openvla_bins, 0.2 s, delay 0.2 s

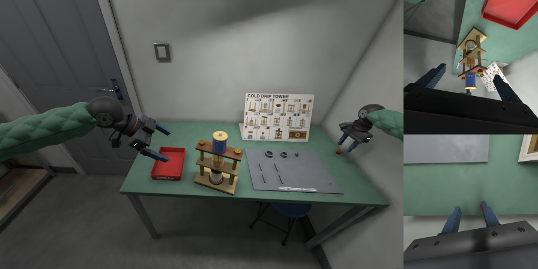R 779 65 841, 0 77 64, -16 -63 76, 46. L -129 37 552, 64 47 61, -8 -75 66, 110. Base. Camera 686, 0 -77 -64

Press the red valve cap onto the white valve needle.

134 125 136 127 138 135 106 128 128 128 128 128 128 254 128 128 128
